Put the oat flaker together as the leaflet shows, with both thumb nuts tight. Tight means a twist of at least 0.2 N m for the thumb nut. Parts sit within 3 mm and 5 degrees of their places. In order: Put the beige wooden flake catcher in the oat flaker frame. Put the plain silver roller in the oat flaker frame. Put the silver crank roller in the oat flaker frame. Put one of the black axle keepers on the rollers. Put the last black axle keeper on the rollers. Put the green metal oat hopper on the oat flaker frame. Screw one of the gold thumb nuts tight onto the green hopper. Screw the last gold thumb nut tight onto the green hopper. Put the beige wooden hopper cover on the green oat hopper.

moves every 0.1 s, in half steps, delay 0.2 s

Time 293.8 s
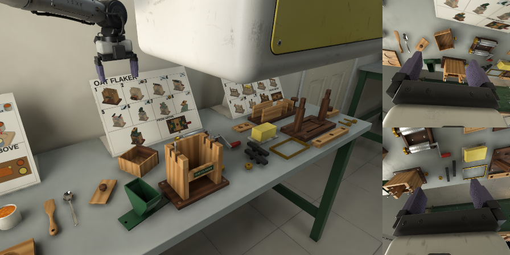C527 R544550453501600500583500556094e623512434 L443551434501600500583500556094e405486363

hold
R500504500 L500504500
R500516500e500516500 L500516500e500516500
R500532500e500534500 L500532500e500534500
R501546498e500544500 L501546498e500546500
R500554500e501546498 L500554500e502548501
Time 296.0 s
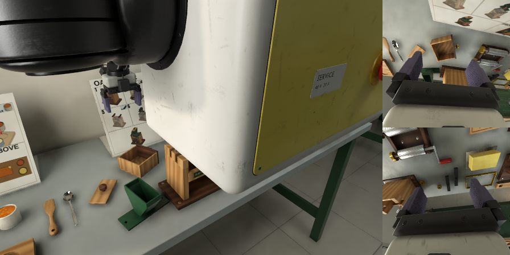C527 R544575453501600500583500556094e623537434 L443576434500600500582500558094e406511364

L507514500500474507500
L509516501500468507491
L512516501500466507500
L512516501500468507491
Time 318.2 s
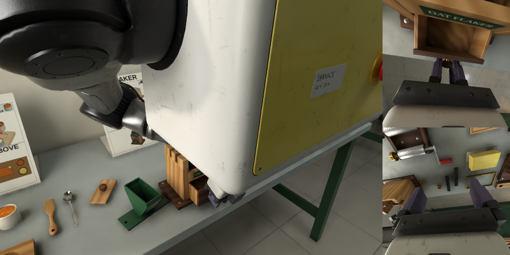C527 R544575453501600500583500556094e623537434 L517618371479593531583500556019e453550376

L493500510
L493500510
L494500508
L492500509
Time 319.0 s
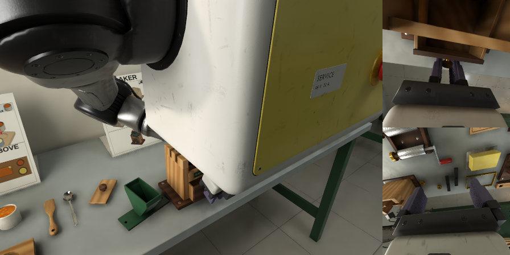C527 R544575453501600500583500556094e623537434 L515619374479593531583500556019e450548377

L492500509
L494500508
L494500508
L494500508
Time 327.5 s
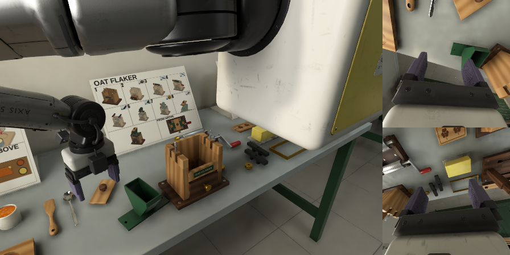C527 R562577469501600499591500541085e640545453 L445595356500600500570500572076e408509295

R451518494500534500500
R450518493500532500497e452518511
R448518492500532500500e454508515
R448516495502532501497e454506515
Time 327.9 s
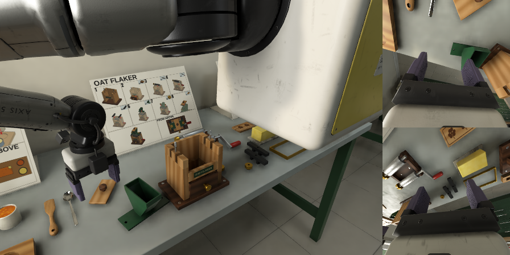C527 R552580468501600499598500520081e632548455 L445595356500600500570500572076e408509295

R450518496500532500500
R451518494500532500497
R450518493500534500500
R448518495500534500496e451514501
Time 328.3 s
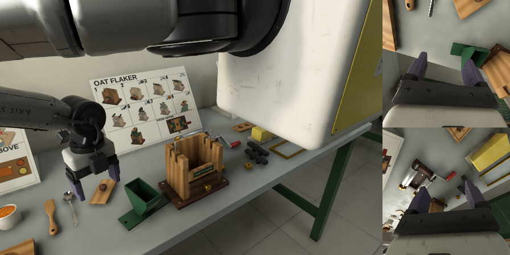C527 R541584466501600499600499496075e621551457 L445595356500600500570500572076e408509295

R448516495502532501500
R448514495502532501497e453508502
R448516492500532500500
R447516493499532502497
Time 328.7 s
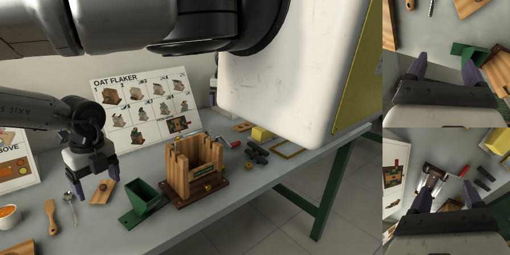C527 R529589465500600500595499468065e607556457 L445595357500600500570500572076e408509296

R448518492499532502500e452508497
R450518493500532500496e455498503
R453520495502532501500
R456526495502534501497
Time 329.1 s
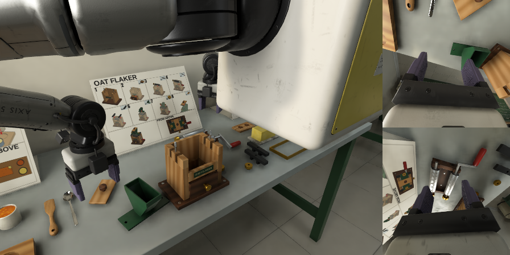C527 R517592463500600499584499446058e596557457 L445595356500600500570500572076e408508295

R453544491500534500500
R449558490500532500500
R459558490500526500500
R471550493502520501497
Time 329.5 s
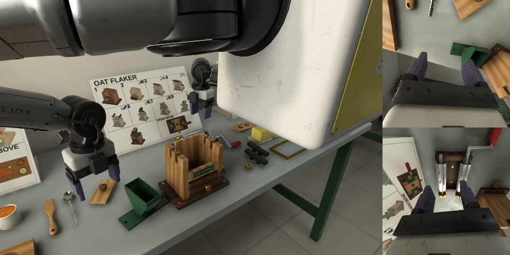C527 R507600462500600499568499426055e586561452 L445595356500600500570500572076e408509295

R483534496502512501500
R489520498500508500500
hold
R498502499
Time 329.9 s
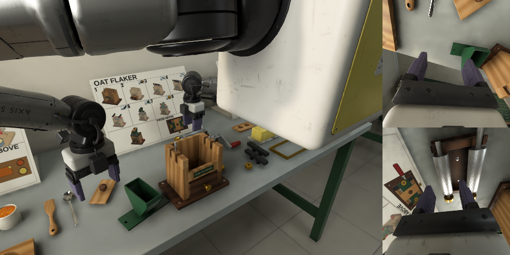C527 R501609460500600500557500418052e582564449 L445595356500600500570500572076e408509295

hold
hold
hold
R502504501
R501508503500500500503
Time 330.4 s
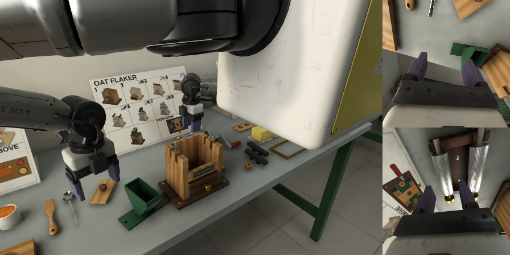C527 R500610460500600499556500417052e581564449 L445595356500600500570500572076e408509295

R501516503
R501524503499500502496
R502528501
R503526502500500500492
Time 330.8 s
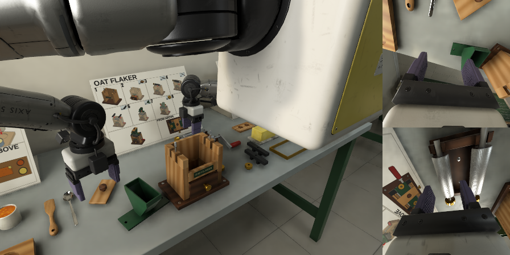C527 R501613461500600499556499417055e581565448 L445595356500600500570500572076e408509295

R502524501
R501524503
R502520501
R502512501
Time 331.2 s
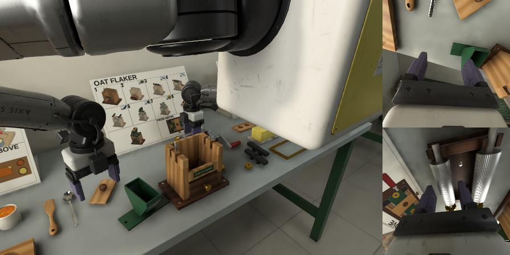C527 R501619461500600499556499417047e581566447 L445595356500600500570500572076e408509295

hold
hold
R500500500500500500460
R500500500500500500460
R500500500500500500460
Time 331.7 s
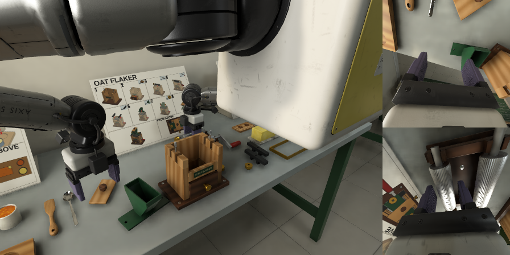C527 R501621461500600499556499417047e581566447 L445595356500600500570500572076e408509295

R500500500500500500460
R500500500500500500467
hold
hold
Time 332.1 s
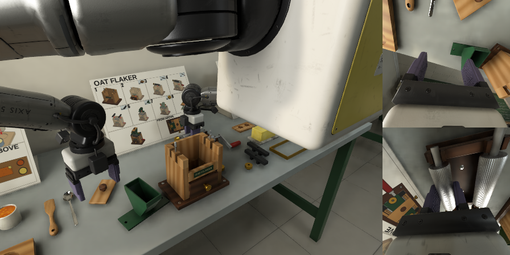C527 R501621461500600499556499417030e581566447 L445595356501600500570500572076e408509295

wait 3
R500494500
R500486500
R499470502e502498504
R497454501
R497440501
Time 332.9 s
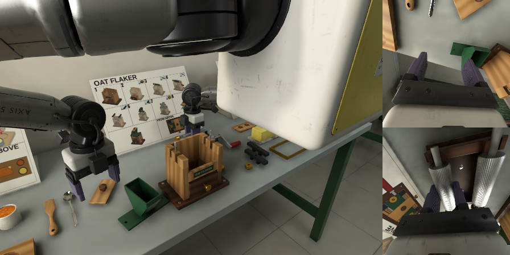C527 R501618461500600499556499417030e582566447 L445595356501600500570500572076e408509295

R497426501
R497422493502500501500
R496428481503500502500
R495436468507500504500e504482515
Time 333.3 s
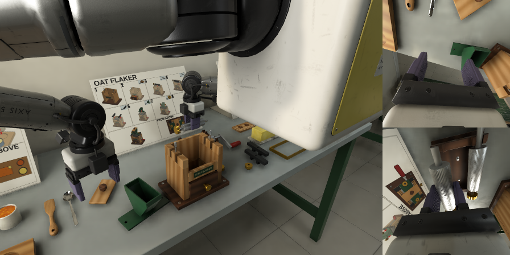C527 R501604460499600500556500417030e582563450 L445595356501600500570500572076e408509295

R493444460512500508500e503480517
R491450453512500508500e500474522
R489452447512500508500e494476520
R488450449512500508500e488472521
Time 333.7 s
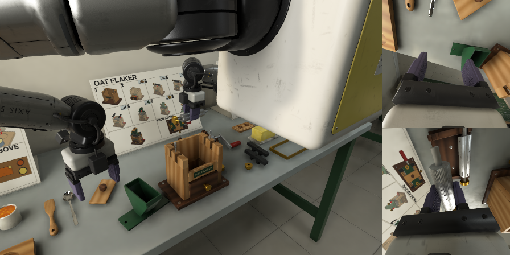C527 R500594453495600506556508418030e583560453 L445595356501600500570500572076e408508295

R491452448511500509500e483462525
R491452448511500509500e478452529
R491452448510500507500e471448529
R492452447510500507500e463446526
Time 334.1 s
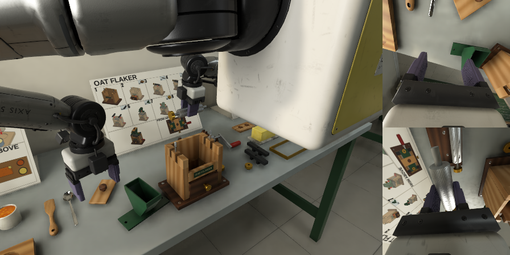C527 R498584442489598515555518419030e581554458 L445595356501600500570500572076e408509295

R493454445512500508500e460446521
R494462441513500509500e454446515
R495470439515500510500e447446511
R497480436518500512500e440450503
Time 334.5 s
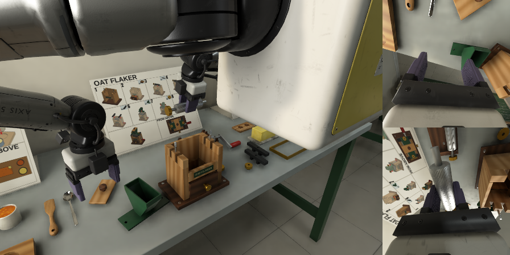C527 R497575430483596523554528421030e573543463 L445595356501600500570500572076e408509295

R498488434520500513500e434454495
R499492432520500513500e426454485
R500494431520500513500e418454475
R501498433520498513500e412456466
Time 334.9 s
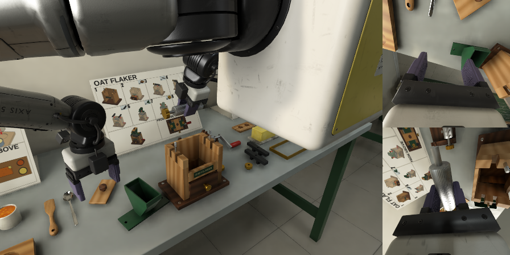C527 R496572414474589538550546426030e556530462 L445595356501600500570500572076e408508295

R502504436520498513500e410460455
R504520447520500513500e418466450
R507536461518500512500e429474448
R506544477515500510500e445484456
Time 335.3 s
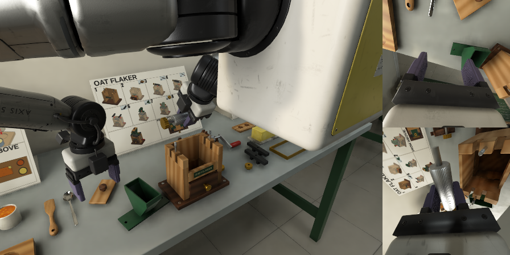C527 R497574400465579551544562435030e538521453 L445595356500600500570500572076e408508295

R505538489510500507500e461488465
R504524493507500504500
R502512497
R501504498502500501500
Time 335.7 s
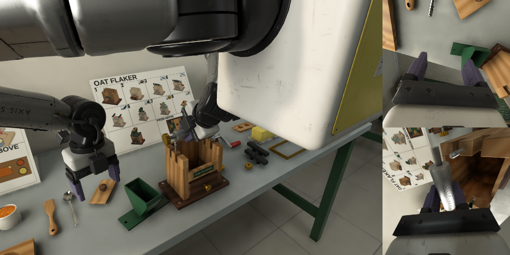C527 R498582397460572557541569441030e530519446 L445595356500600500570500572076e408509295

hold
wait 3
R500498500
R501500498
R501504498
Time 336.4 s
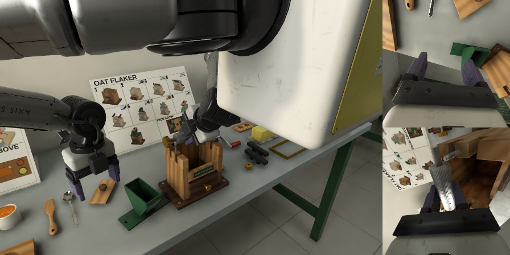C527 R498583397460571558540570441030e529520445 L445595356501600500570500572076e408508295

R501506498
R500506500
R500506500
R500506500
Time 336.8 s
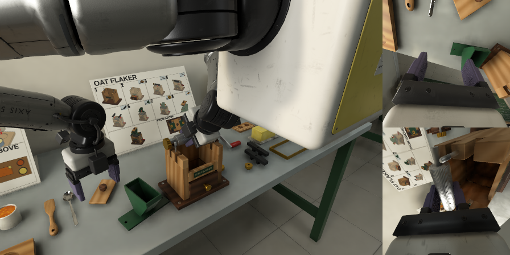C527 R498585397460571558540570441030e529521445 L445595356501600500570500572076e408508295

R501506498
R500506500
R500506500
R500506500
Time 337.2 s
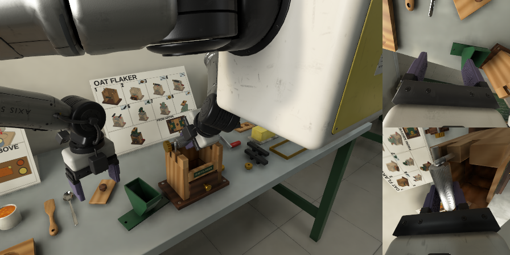C527 R498587397460571558540570441030e529522444 L445595356501600500570500572076e408508295

R501504498
hold
hold
R500498500
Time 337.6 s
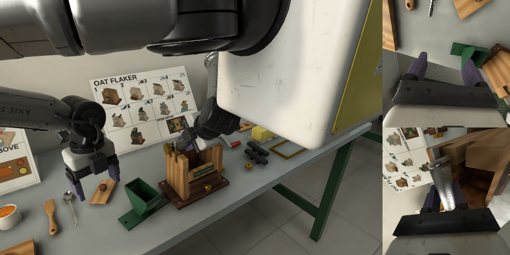C527 R498589397460571558540570441030e529523444 L445595356501600500570500572076e408508295

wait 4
R498500499
R498502499
R500504500
R500506500
R500506500
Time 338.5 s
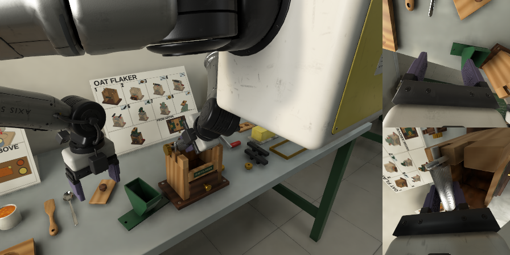C527 R498589397460571558540570441030e529524444 L445595356501600500570500572076e408508295

R498504499
R500504500
R500506500
R500506500
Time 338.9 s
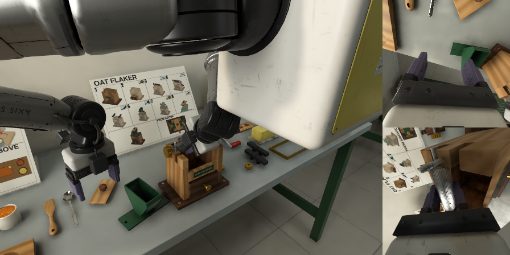C527 R498591397460571558540570441030e529525443 L445595356501600500570500572076e408508295

R501506498
R501506498
R500506500
R500504500
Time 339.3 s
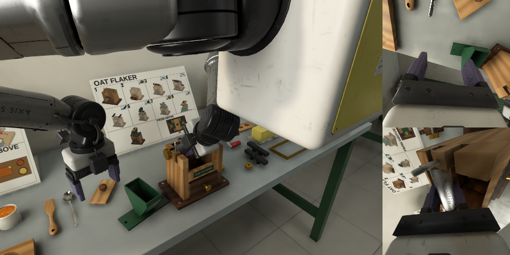C527 R498593397460571558540570441030e529526443 L445595356501600500570500572076e408508295

R500504500
R500506500
R500504500
R500496500
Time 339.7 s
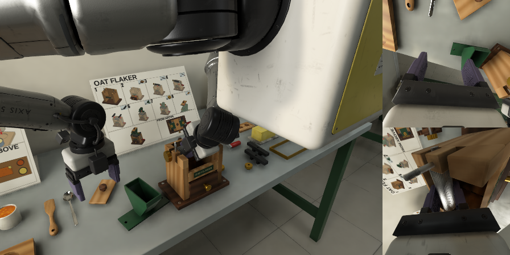C527 R498595397460571558540570441030e529527442 L445595356501600500570500572076e408508295

hold
hold
hold
hold
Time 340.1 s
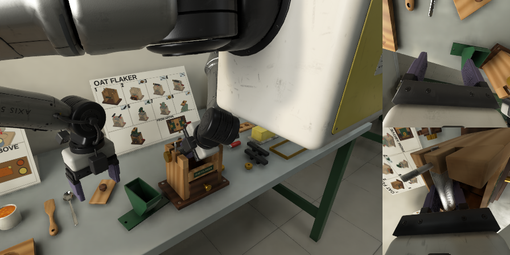C527 R498595397460571558540570441030e529527443 L445595356501600500570500572076e408508295

hold
R501498498
R500502500500502500515
R500502500500500500505
R500502500500500500500
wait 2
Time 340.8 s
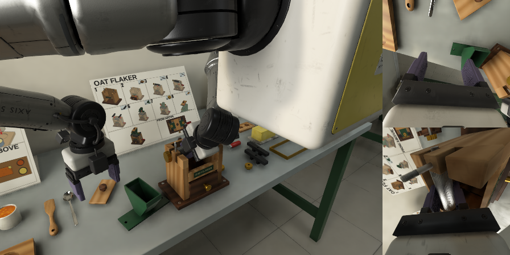C527 R498595397460571558540570441030e529527442 L445595356500600500570500572076e408508295

hold
hold
hold
R501500498
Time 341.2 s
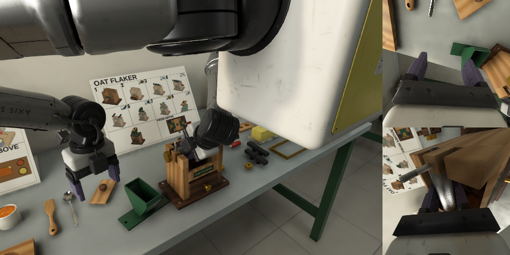C527 R498595397460571558540570441035e529528442 L445595356500600500570500572076e408508296

R502496497
R504488493500500500506
R511478488
R513466484
R508452491495500497500
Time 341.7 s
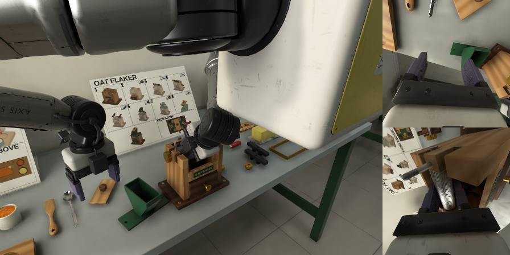C527 R499594396460571558540570441035e529527442 L445595356500600500570500572076e408508295

R503440502488500492503e505450525
R502436518485500490500e510426535
R501440524484500487500e512412537
R501464517
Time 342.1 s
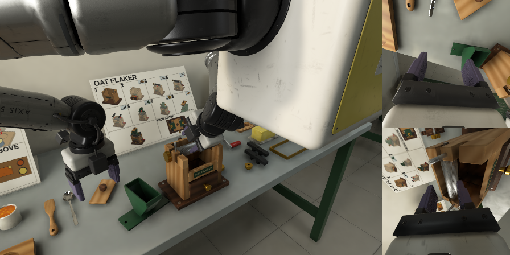C527 R501583395463576554542565437044e530517447 L445595356501600500569500572076e408508296

R501488506497500498500e503478507
hold
hold
hold
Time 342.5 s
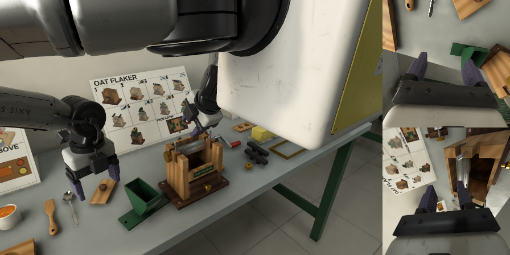C527 R501576397466580549545559434044e531509450 L445595356500600500570500572076e408508295

hold
R503494521490500493500
R506490542480500487500
R512494558477502484500
